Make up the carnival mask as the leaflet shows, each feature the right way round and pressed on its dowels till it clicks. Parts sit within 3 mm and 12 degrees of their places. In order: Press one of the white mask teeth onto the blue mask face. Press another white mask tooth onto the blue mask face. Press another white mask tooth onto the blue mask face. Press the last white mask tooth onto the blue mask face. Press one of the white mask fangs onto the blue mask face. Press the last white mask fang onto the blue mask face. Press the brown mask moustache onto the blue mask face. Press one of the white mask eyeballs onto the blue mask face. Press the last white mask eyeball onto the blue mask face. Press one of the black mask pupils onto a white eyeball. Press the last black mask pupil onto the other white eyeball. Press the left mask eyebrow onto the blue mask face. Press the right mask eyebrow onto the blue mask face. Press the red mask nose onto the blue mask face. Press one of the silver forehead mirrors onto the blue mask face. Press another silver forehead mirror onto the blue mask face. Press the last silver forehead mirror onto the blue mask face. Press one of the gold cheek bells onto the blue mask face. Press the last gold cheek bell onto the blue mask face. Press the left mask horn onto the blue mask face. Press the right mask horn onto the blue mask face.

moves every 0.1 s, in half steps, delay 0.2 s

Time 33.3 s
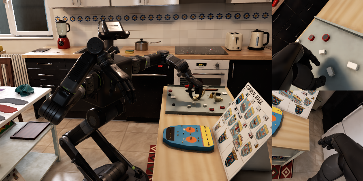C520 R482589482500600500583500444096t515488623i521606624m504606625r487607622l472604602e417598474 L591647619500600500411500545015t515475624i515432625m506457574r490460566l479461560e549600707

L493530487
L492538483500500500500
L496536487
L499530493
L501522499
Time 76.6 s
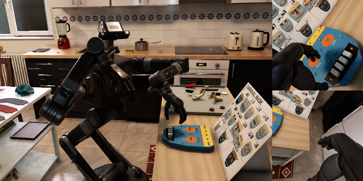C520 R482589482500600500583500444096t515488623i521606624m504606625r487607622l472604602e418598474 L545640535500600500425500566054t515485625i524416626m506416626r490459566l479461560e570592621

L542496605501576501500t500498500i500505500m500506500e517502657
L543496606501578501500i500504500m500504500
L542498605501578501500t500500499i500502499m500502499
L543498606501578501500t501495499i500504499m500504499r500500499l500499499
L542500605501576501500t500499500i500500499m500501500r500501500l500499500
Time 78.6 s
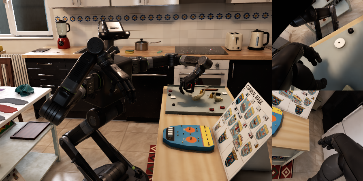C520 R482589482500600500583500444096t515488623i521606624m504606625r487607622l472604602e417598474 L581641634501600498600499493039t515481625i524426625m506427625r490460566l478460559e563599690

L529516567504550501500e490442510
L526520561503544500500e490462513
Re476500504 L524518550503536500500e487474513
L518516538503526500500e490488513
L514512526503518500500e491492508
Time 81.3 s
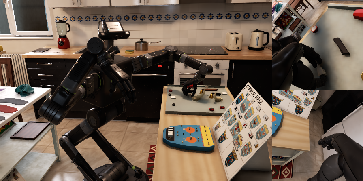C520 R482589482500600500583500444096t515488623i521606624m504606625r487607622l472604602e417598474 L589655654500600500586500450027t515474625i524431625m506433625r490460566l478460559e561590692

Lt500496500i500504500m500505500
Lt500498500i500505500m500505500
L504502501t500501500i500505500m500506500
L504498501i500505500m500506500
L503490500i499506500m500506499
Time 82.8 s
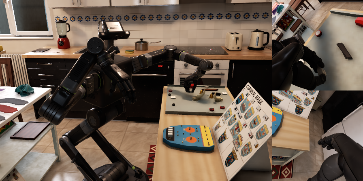C520 R482589482500600500583500444096t515488623i521606624m504606625r487607622l472604602e417598474 L589648655500600500587500450012t516472625i524443626m506447626r490460563l479460557e561589693

L493494470500476500500r500500497l501499498e500492500
L485490450499458501500e503490497
L478488435499446501500r500499497l500499498e501490499
L472488421499434501500e501492499
Re480504503 L470488412500428500500e499490504
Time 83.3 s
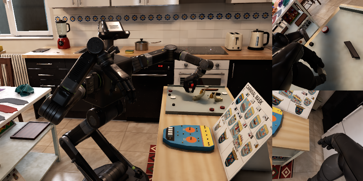C520 R482589482500600500583500444096t515488623i521606624m504606625r487607622l472604602e416598474 L586646646500600500596500472012t516472625i524443626m506447626r490460559l479459553e562588691

L468490411500424500500r499499498l500499498e493494510
L468492411499424501500e491496511
L468492408497422500500e489496517
L467494409497424500500r500498499e489496517
L467494409497424500500e487496518
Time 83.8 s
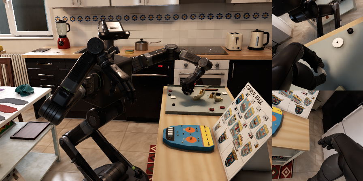C520 R482589482500600500583500444096t515488623i521606624m504606625r487607622l472604602e417598474 L579643627500600501597499525012t516472625i524443626m506447626r490458556l478458551e562586690

L467496409497424500500e489496517
L468498408497422500500e493492507
L468496408497422500500e496486501
L468498408497422500500e500478492
L468498411497424500500e504474484
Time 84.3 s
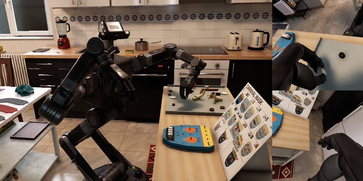C520 R482589482500600500583500444096t515488623i521606624m504606625r487607622l472604602e417598474 L570642606500600501563499577012t516472625i524443626m506447626r490457555l478458551e561585691

L470502415497428500500e512474469
L472500418497432500500e515458455
L472500423499438499500e516444439
L474500428499440499500e519450431
L474502428499440499500e525468422
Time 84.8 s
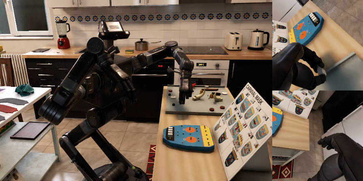C520 R482589482500600500583500444096t515488623i521606624m504606625r487607622l472604602e417598474 L562641584499600501505499600012t516472625i524443626m506447626r490457555l478458551e564577683

L475502426499438499500e532494407
L474504422499434499500e534498386
L471504413496428499500
L470504409496424499500
L468506408497424500500
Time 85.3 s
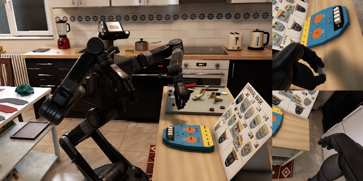C520 R482589482500600500583500444096t515488623i521606624m504606625r487607622l472604602e417598474 L555642568500600502460498592012t516472625i524443626m506447626r490457555l478458551e570575661

L468508411500426500500e476474313
L471512416500430500500
L471512422500432500500
L475514432499440499500
L476514439499448499500
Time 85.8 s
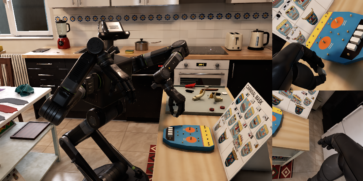C520 R482589481500600500583500444096t515488623i521606624m504606625r487607622l472604602e418598474 L547643546500600500415500553012t516472625i524443626m506447626r490457555l478458551e566572623

L483514449500458500500
L486514460499466501500
L493512473500476500500e464502443
L496510482500484500500
L500506492500492500500
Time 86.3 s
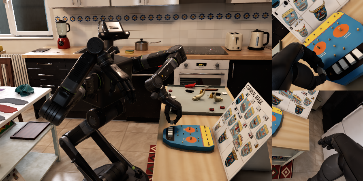C520 R482589482500600500583500444096t515488623i521606624m504606625r487607622l472604602e418598474 L542646534500600500402500518012t516472625i524443626m506447626r490457555l478458551e558575604

hold
L503502500
hold
hold
L501506501
L500510503500502500500
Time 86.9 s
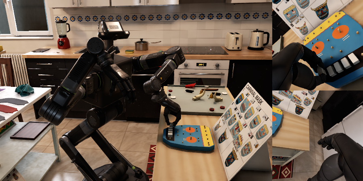C520 R482589482500600500583500444096t515488623i521606624m504606625r487607622l472604602e417598474 L541647532500600500401500513012t516472625i524443626m506447626r490457555l478458551e556575602

L500512503
L503512503
L504510501
L503510500
L503506500
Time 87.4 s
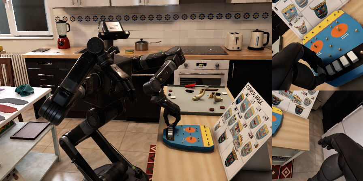C520 R482589482500600500583500444096t515488623i521606624m504606625r487607622l472604602e417598474 L541649532500600500401500514012t516472625i524443626m506447626r490457555l478458551e557577601

hold
hold
L503510500
L503518500
L503518500
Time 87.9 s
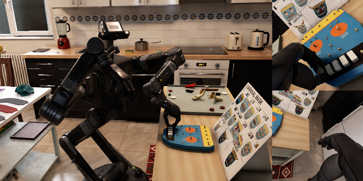C520 R482589482500600500583500444096t515488623i521606624m504606625r487607622l472604602e417598474 L541650532500600500401500514012t516472625i524443626m506447626r490457555l478458551e557577601

L503510500
L503502500
L503494500
L503494500
Lt500490497m500504498
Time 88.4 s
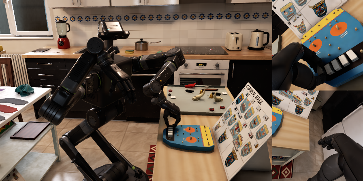C520 R482589482500600500583500444096t515488623i521606624m504606625r487607622l472604602e417598474 L541650532500600500401500514012t515472625i524443626m506447625r490457555l478458551e557578601

Lr500500501l500500501
hold
L503500500l500501501
hold
hold
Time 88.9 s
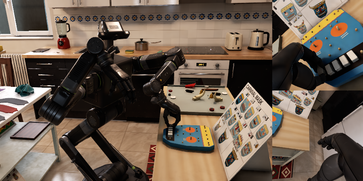C520 R482589482500600500583500444096t515488623i521606624m504606625r487607622l472604602e417598474 L541650532500600500401500514012t515472625i524443626m506447625r490457557l478458552e557577601

L503500500
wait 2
L503496500
L503492500
L503486500
L501488501
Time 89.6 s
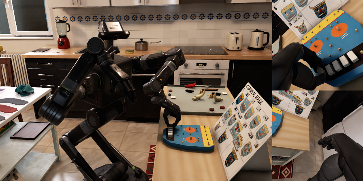C520 R482589482500600500583500444096t515488623i521606624m504606625r487607622l472604602e417598474 L541649532500600500401500514012t516472625i524443626m506447625r490457557l478459552e557577601

L503492500
L503498500
hold
hold
L503506503
L503512503
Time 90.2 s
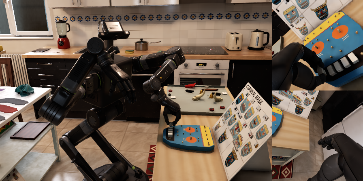C520 R482589482500600500583500444096t515488623i521606624m504606625r487607622l472604602e417598474 L541647532500600500401500514012t516472625i524443626m506447625r490457557l478459552e557576602

L503516503
L503514500
L503512500500502500500
L503510500
hold
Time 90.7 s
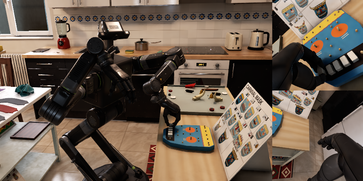C520 R482589482500600500583500444096t515488623i521606624m504606625r487607622l472604602e417598474 L541649532501600500401501514012t516472625i524443626m506447625r490457557l478459552e557577601

hold
L501504501
hold
hold
hold
Lt500488498m500505498
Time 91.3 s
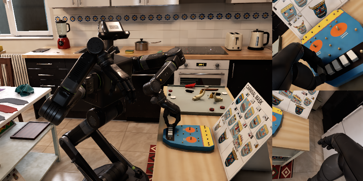C520 R482589482500600500583500444096t515488623i521606624m504606625r487607622l472604602e417598474 L541650532501600500401501515012t516472625i524443626m506447625r490457557l478459552e557577601

L503504500t500487497i498507498l501499499
L503510500i498507497m499506497
L503514500i498508497r500500499
L503516500
L503514500e487496484
L504514501t501486496
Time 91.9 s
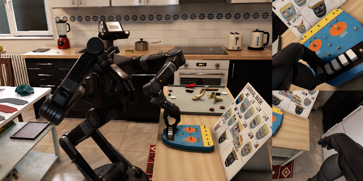C520 R482589482500600500583500444096t515488623i521606624m504606625r487607622l472604602e417598474 L541651532501600500401501515011t515471625i524443626m505447625r490457556l478458551e557578601

L504510501
L503502500
L504496501
L504494501
L504492501
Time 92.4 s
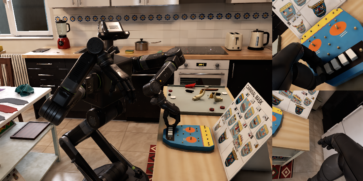C520 R482589482500600500583500444096t515488623i521606624m504606625r487607622l472604602e418598474 L541651532500600500401500515011t516471625i524443626m505447625r490457556l478458551e557577601

hold
hold
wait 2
L503502500t500488497i498506498m500504498r500500501l500500501
L503506500t500495498i499498499m501495499r500501502
Lt499503499i501491499m501485500r500501505l500501504
